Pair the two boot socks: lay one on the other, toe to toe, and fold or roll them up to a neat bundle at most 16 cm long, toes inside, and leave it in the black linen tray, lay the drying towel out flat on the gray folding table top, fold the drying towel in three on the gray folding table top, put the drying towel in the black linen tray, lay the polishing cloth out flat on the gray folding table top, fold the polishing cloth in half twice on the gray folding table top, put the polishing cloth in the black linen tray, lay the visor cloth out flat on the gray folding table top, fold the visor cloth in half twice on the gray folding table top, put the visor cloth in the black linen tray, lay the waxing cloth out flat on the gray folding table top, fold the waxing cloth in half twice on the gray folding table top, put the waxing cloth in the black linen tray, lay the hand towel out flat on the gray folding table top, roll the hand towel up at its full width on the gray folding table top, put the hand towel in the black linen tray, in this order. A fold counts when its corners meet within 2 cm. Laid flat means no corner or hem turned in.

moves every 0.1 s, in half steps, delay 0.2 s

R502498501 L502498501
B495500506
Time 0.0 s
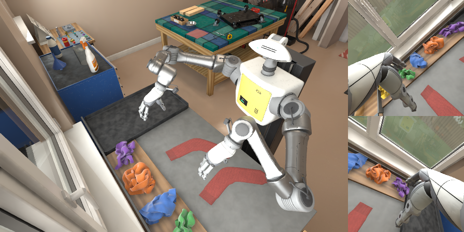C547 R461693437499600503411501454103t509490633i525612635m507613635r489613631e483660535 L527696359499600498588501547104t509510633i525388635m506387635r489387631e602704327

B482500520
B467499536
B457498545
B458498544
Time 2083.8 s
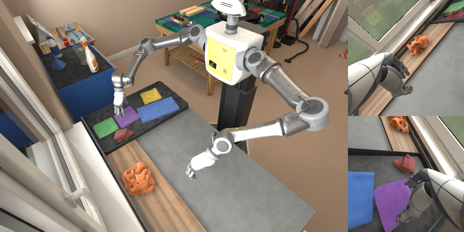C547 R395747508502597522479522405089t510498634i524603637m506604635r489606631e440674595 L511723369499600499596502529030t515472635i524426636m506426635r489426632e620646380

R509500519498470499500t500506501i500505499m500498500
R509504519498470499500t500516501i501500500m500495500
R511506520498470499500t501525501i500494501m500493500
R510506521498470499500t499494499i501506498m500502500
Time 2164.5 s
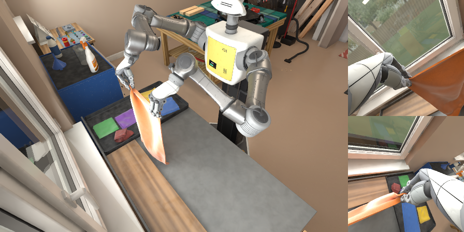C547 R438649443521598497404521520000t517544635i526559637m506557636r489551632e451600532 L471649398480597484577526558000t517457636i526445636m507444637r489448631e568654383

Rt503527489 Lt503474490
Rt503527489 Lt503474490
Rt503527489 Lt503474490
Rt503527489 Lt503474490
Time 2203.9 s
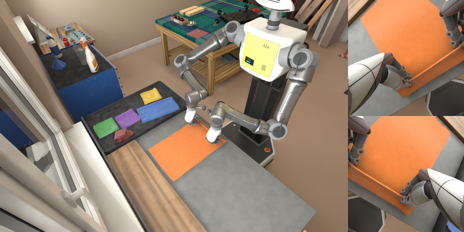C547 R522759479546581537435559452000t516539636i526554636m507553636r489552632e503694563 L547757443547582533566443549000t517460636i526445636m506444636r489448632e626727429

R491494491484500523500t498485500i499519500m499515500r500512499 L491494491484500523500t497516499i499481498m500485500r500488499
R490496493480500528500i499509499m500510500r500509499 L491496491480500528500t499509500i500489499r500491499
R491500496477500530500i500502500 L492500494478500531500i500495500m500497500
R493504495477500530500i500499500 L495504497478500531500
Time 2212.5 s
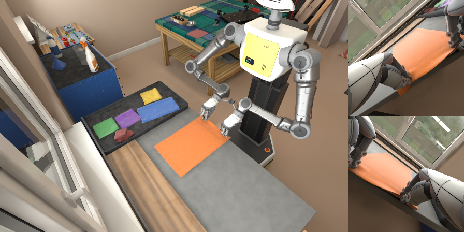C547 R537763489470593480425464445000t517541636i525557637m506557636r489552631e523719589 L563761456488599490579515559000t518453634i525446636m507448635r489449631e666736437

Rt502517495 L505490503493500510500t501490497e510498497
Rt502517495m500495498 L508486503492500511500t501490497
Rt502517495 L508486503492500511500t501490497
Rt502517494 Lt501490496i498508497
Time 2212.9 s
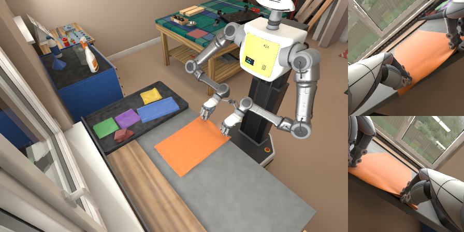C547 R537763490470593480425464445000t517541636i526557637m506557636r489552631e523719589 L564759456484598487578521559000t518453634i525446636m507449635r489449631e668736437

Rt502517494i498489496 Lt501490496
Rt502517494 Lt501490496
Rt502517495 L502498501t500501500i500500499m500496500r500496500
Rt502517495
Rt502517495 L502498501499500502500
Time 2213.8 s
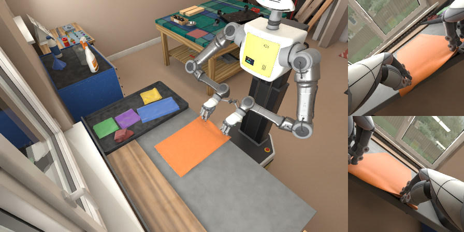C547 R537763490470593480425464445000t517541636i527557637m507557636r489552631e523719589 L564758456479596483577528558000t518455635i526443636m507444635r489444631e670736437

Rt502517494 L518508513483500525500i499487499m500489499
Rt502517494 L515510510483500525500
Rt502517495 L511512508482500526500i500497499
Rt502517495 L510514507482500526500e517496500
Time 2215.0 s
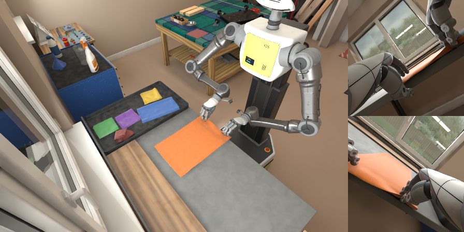C547 R537763490470593480425464445000t517542636i527557637m507558636r489552631e523719589 L568765459438563453550578538046t513480634i525418635m507419635r489417632e680736441

Rt502517495 L502500501
Rt502517495
Rt502517495
Rt502517495
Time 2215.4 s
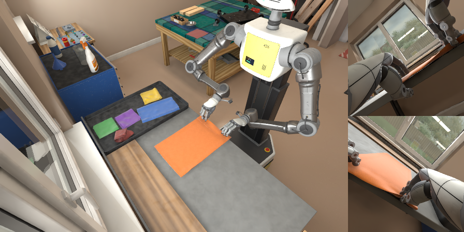C547 R537763490469593480425464445000t517541636i527557636m507557636r489552631e523719589 L567766459436560451548580536046t513480634i525418635m507419635r489417632e679736441

Rt502517495 L498498499t501496500i500504500m500504500r500504500
Rt502517494 L495496497t501494500i500505500m500505500r500505500
Rt502517494 L493494495i500505500m500505500r500505500
Rt502517494 L495492497t501496500i500505500m500505500r500506500
Rt502517495 L497492498501500498500t501496500i500505500m500505500r500506500
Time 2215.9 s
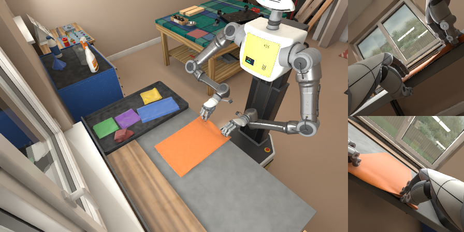C547 R537763490470593480425464445000t517542636i527557636m507557636r489552631e523719589 L567766458437560452548580536037t514476634i525422635m507423635r489421632e679736441

Rt502517495 L500490497i500505500m500505500r500506500
Rt502517495 L501488498502500497500t501496500i500505500m500505500r500506500
Rt502517495 L501488498502500497500t501496500i500505500m500505500r500506500
Rt502517495 L502488501503500495500t501496500i500505500m500505500r500506500
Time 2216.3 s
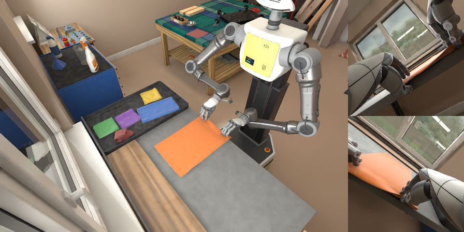C547 R537763490469593480425464445000t517541636i527557636m507557636r489552631e523719589 L566764458437561452549579537027t515472634i525428635m507429635r489428632e679736440

Rt502517495 L503490502505500493500t501496500i500505500m500506500r500506500
Rt502517494 L503490502505500493500t501496500i500505500m500506500r500506500
Rt502517494 L503490502505500493500t501496500i500505500m500506500r500506500e498498496
Rt502517494 L500492503505500493500t501496500i500506500m500506500r500506500
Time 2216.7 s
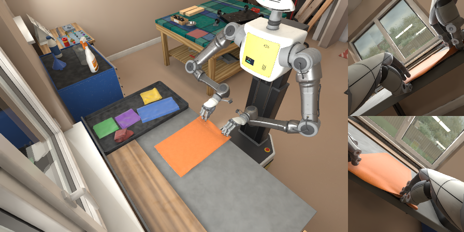C547 R537763490470593480425464445000t517542636i527557636m507558636r489552631e523719589 L566762458440565454552576539016t516467634i525434636m507435636r489436632e680736440

Rt502517495 L500494503503500495500t501496500i500506500m500506500r500506500
Rt502517495 L502496501502500497500t501496501i500506500m500506500r500506499
Rt502517495 Lt501496500i500506499m500506499r500506499
Rt502517495 Lt501494500i500507499m500507499
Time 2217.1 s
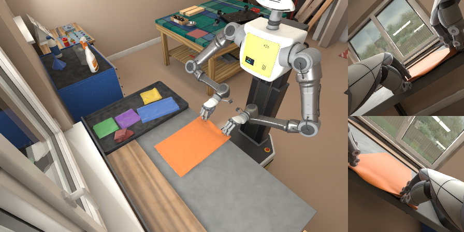C547 R537763489469593480425464445000t517541636i527557636m507557636r489552631e523719589 L566761458443569456555572542005t516463634i525441636m507442636r489443632e680735440

Rt502517495 Lt501492499i500507498
Rt502517495 Lt501492498i499504499m499504498
Rt502517494 Lt502485496i498507498m499506497
Rt502517494 Lt502480494i497510497m499508496
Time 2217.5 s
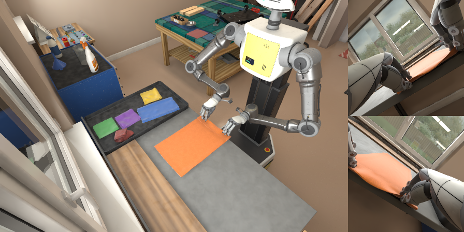C547 R537763490470593480425464445000t517542636i527557636m507558636r489552631e523719589 L566761458443570456556572542002t516463636i526444636m507444637r489448631e680735440

Rt502517494 Lt502480494
Rt502517495 Lt502480494
Rt502517495 Lt503479494i497509497m499509496
Rt502518494m499494497 Lt503479494
R500494500t502520494i496488496 L500494500503500495500t503479494
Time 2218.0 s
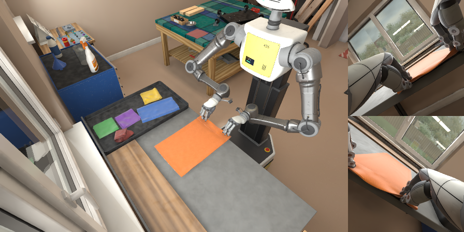C547 R537763490469593480425464445000t517541636i527557636m507557636r489552631e523719589 L566761458443570456556572542001t516463636i526446636m507444637r489448631e680735440

R500490500502500497500t502520493 L500488497507500490500t502480493
R497486500505500493500t502520493 L496482495513500482500t502480493
R496482499506500492500t502520493 L493476493516500477500t502480493
R494480498509500491500t502520493 L492474494517500475500t503480493
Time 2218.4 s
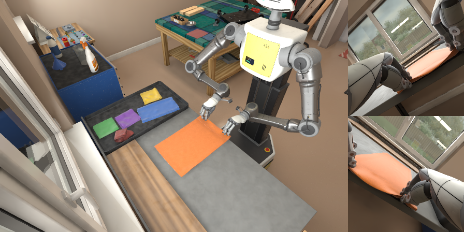C547 R537762489471594481425465444000t517541636i526556636m506557636r489552631e523718588 L566760457447574459559567544001t516462636i526445636m508444638r489448631e680735440

R492482497509500491500t503520493 L492478494517498475500t503480493e475504497
R492484494508500489500t503520493 L491480491517498475500t503480493
R493484493510500485500t503520493 L490482490518500474500t503479494
R492484494511500484500t503520493e478480482 L490484490518500474500t503479494
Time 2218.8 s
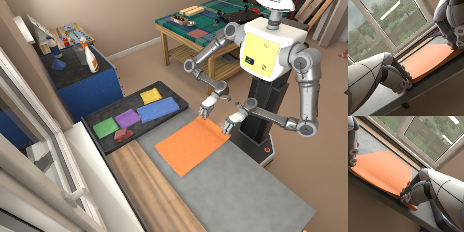C547 R536759489477596486423474442000t517541636i526556636m506557636r489552631e520716587 L564756456461587470569549553001t516463636i525445636m508445637r489448631e677736440

R492484494513500482500t503520493 L490484490518500474500t503479494
R490486493513500482500t503520493 L487484491518500474500t503479493
R490488493514500483500t503521493 L487486491517500475500t503479493
R489490492514500483500t503521493 L488490489517500475500t503479493e444496485
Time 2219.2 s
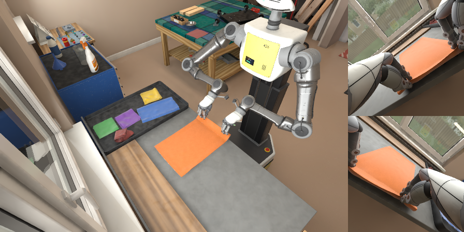C547 R534756488490599495420489441000t517541636i526555636m506556636r489552631e516713584 L562753454478596483577527558001t516463636i526445636m508445637r489448631e669737438

R489492492513500482500t503521493 L488492489518500474500t503479493
R487494491514500480500t503521493 L488494489518500474500t503479493
R489496492514500480500t503521493 L487494491517500473500t503479493
R489496492515500479500t503521493e479474478 L485496490516500474500t503479493
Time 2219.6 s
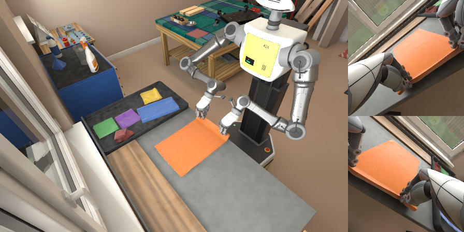C547 R532754486503600505420505440000t517541636i526555636m506556636r489552631e513709581 L559752452497600497580504560001t516463636i525445636m508445637r489448631e658736436

R487496491515500479500t503521493 L485496490517500475500t503479493
R485496490517500480500t503521493 L486498488518498474500t503479493
R485498490517500480500t503521493 L486498488518500474500t503479493
R485500490515500479500t503521493 L485500487517500475500t503479493
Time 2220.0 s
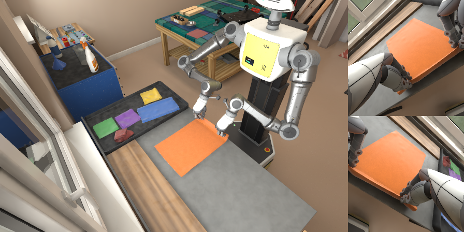C547 R530754485518597516422524442000t517541636i526555636m506556635r489552631e509705577 L556752450515598510579482559001t516463636i525446636m508445637r489448631e647735435

R485502490516500477500t503521493 L485502487517500475500t503479493e450482492
R484506489516500477500t503521493 L484506489517500475500t503479493e452474478
R482508487516500477500t503521493 L484510489517500475500t503479493e456468469
R488508489514500480500t503521493 L486508488515500479500t503479493e463470469
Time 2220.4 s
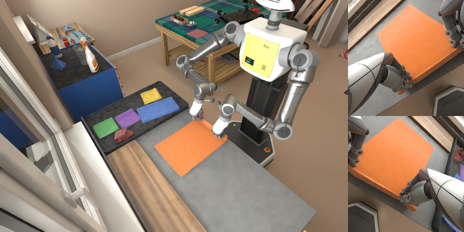C547 R528754483534590528428544446000t517541636i526555636m506556635r489552631e506701571 L553752448533591523573459555001t516463636i525446636m508445637r489448631e637732434

R491504491509500487500t503521493 L491504491510500485500t503479493e473476476
R495502497506500495500t503521493 L496502495506500492500t503479493
Rt503521493 Lt503479493
R503498502500500500500t503521493 Lt503479493
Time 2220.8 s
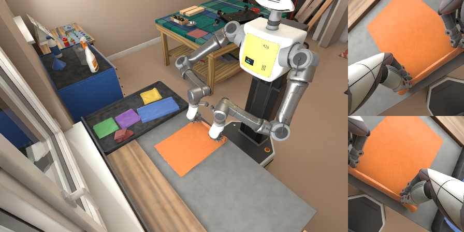C547 R525756481545582536434557451000t517540636i526555636m506556635r489552631e505699566 L551754446546583532566444550001t516463636i525446636m508446637r489448631e629727428

Rt503521493 Lt503479493
Rt503521493 L502498501t503479493
R498500499t503521493 L500500500t503479493
R495506497501500498500t503521493 L495506497501500498500t503479493e495490489
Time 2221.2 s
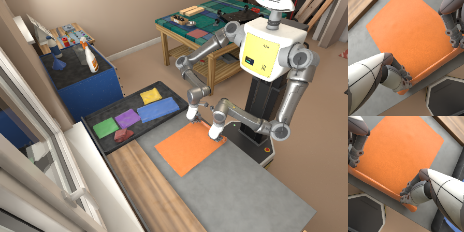C547 R525756481545582537435558451000t517540636i526555636m506556635r489552631e505699565 L551754446546583532566444550001t516463636i525446636m508446637r489448631e629726428

R492510494502500497500t503521493 L492510494502500497500t503479493e491484481
R490512493502500497500t503521493 L490512490502500497500t503479493e489482480
R492510494502500497500t503521493 L491510491504500498500t503479493
R497504498t503521493 Lt503479493
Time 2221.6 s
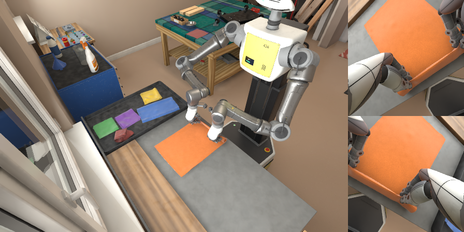C547 R524757480546580538436560452000t517540636i526555636m506556635r489552631e505699564 L549756445547581533565442549001t516463636i525446636m508446637r489448631e628725426

R500500500t503521493 Lt503479493
Rt503521493 Lt503479493
Rt503521493 Lt503479493
R500498500499500502500t502519494i497492497m500497499r500501500 L500498500499500502500t502480494i498508497m499506497r500499501e497494490
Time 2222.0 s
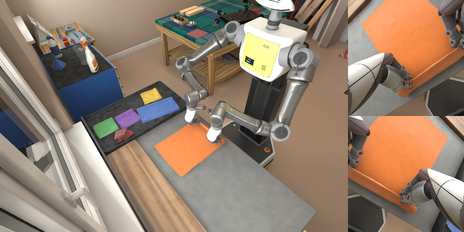C547 R523758479547579538436561453000t517540636i526555636m506556635r489552631e506699563 L548757444548581535565441548001t516463636i525446636m508446637r489448631e627723425

R497496498497500505500t501508497i499501500m501505500r500509501 L497498498497500505500t501491497i499498500m499496499r500491501e497488483
R493494495493500510500t499492498i500514501m501513500r500522502 L493496495493500510500t499505498i500485501m499485499r500485501e502484477
R492494494489500516500t498485498i500516499m500519500r500523500 L491494491489500516500t498512498i500484499m499482499r500482500e508484474
R492496494485500521500t497483498i499520499 L490494490484500523500t498515499i499480500m499486499
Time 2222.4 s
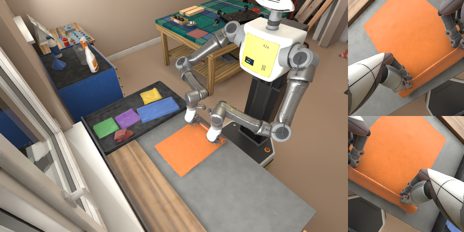C547 R522758479545581537435558451001t517540636i525556636m506558635r489557632e506699563 L547757443546582533566443549002t516462636i525444636m507443637r489444632e627722423

R493496493482500526500t498489499i500513498m500509500 L491494491480498528500t498509500i500488499m500490499r500490499
R495496494479500529500t499497500i500506500 L495496497479498529500i500494500r500493500
R497500498478500531500 L498500499478500531500m500497500
R500502500477500530500 L500502500478500531500r500498500
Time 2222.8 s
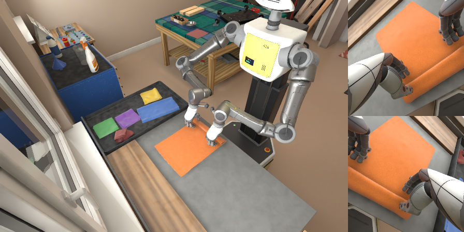C547 R519758477531591527427541446035t514525634i525576635m506576635r489576632e506700566 L545756441531592522574462556034t514475634i525424636m506425635r489427631e631721419

R503504502478500528500 L503504502480500528500
R503504502483500525500e512516521 L505504503484500523500
R503502502491500513500 L503502502491500513500
hold
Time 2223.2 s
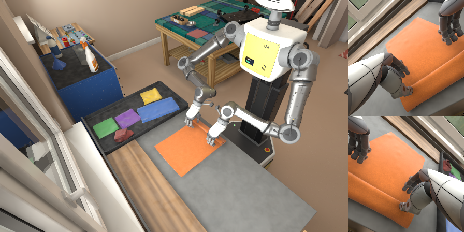C547 R518759476511599511421515441035t514525634i525576636m507577635r489577632e509704572 L544756441511599507579487560035t514475634i525424635m506423635r489423631e639724420

hold
hold
R505494503499500502500 L507494505499500502500
R513490506497500505500 L510490510497500505500
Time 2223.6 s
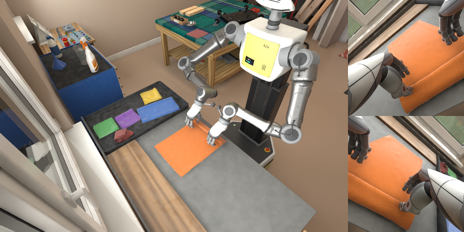C547 R518759476507599509420511441035t514525634i525576636m507577635r489577632e509705574 L544757441508600505580491560035t514475634i525424635m506423635r489423631e642725421

R519490511494500508500 L515488513494500508500
R524492514493500510500 L519490515494500508500e516502499
R526494518493500510500 L522494518493500507500
R526498518494500508500 L523496519491500509500
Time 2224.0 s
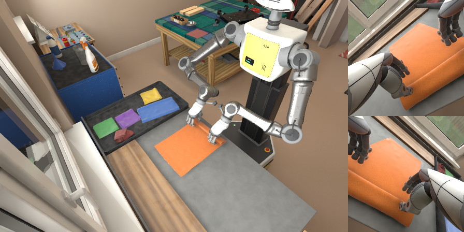C547 R520758477503600505420506440035t514525634i525576636m507577635r489577632e510706575 L546755443504600502580496560035t514475634i525424635m506423635r489423631e644726421

R525500517494500508500 L525500520493500510500
R525500517494500508500 L528502520494500508500
R525500517494500508500 L526502518494500508500
R523504516494500508500e509510511 L525504517494500508500
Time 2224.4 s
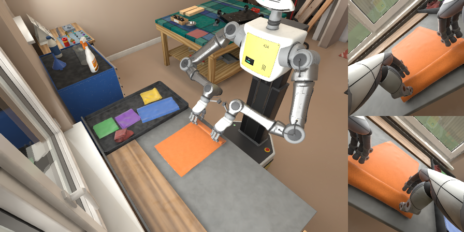C547 R525758480497600501420498440035t514525634i525576636m507577635r489577632e513709579 L551755446497600496580504560035t514475634i525424635m506423635r489423631e648727422

R521512515495500507500 L521510515495500507500
R519516515497500505500 L520516514497500505500
R515518513498500503500 L516518511498500503500
R515518510 L515518510
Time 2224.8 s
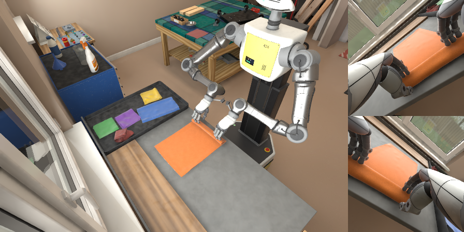C547 R529759483492600497420491440035t514525634i525576636m507577635r489577632e515712582 L555756450492599493579511560035t514475634i525424635m506423635r489423631e654730425

R518512513499500502500 L518512513499500502500e513502502
R523506516498500503500 L523504516498500503500
R526504518493500510500 L527502517494500508500
R528504519490500515500m500499500e519514515 L527504517491500513500m500501500
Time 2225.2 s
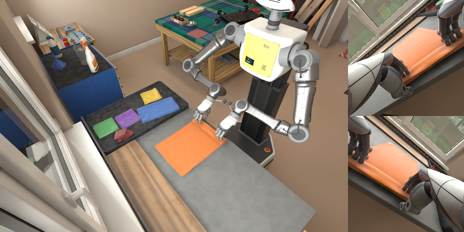C547 R532763486490599495420489441035t514525634i525576636m507577635r489577632e518715584 L559759452490599491579513560036t514475634i525423636m506423635r489423631e658731426

R523506516491500513500 L521504515490500515500
R516504511493500510500 L516504511492500511500
L508504506m501501500
R503502502499500502500i500499500 L503502502499500502500
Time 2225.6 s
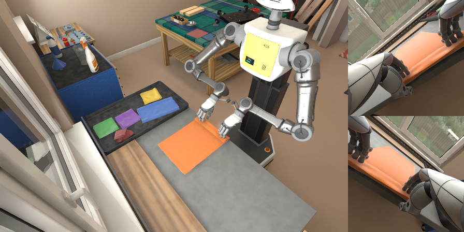C547 R537763489481598489422478442035t514525634i525577636m507577635r489577632e522718588 L563760455481597485577524559036t514475634i525423636m506423635r489423631e665732429

hold
Lm500501500
R502498501499500502500 L502500501499500502500i499501500
R505500503497500505500m499499500 L503502502497500505500
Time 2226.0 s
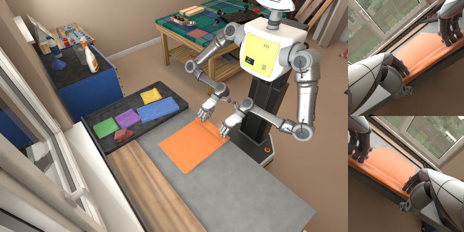C547 R537764489480597488422477442035t514525634i525576636m507576635r489577631e523719588 L564761456480597484577526558035t514475634i525423636m507424635r489423631e666732430

R508504506493500510500 L505502503493500510500
R511506508489500516500i499499499 L508504506489500516500
R513506509485500521500m500499500 L511508508485500521500e523500506
R513506509484500523500 L511510508484500523500i500501500m499500500
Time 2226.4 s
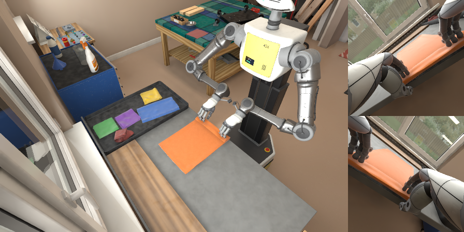C547 R538764490475595484423470443035t514525634i525576636m506576635r489577631e524720589 L564761456475595480576532557035t514475634i524424636m507424635r489423631e668733430

R511508508482500522500e515512506 L511510508484500523500
R510508507482500522500 L510510507484500523500
R507508507484500523500i501500501m501499500 L508508506484502523500i501501499
R505508506484500523500 L508508506484500523500
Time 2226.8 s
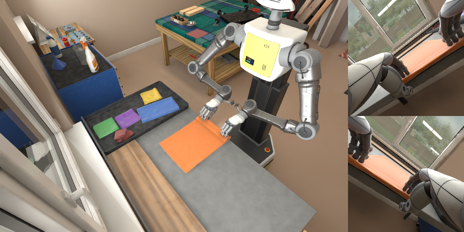C547 R539765491460588473430452448034t514525634i524576635m506576636r489577631e528723592 L566762457461587469569550552035t514475634i524424636m506424635r489423631e673733432

R508510506484500523500 L507510505483500525500
R507510505483500525500e513510492 L507510505483500525500e498500503
R505508503484500523500m500499499 L505510503484500523500m501501500
R503506502486500517500 L502508504487502518500
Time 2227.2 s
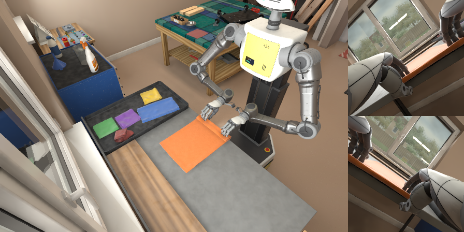C547 R540767492446576463439435455034t514525634i525576636m507576636r489577631e532725592 L567764458447574459559567545035t514475634i525424635m506423636r489423631e676734434

R503506502489500512500 L502506504491502513500i500500501
L503502502495500507500
Rm499500500 L502500501m500501499
Ri500500499
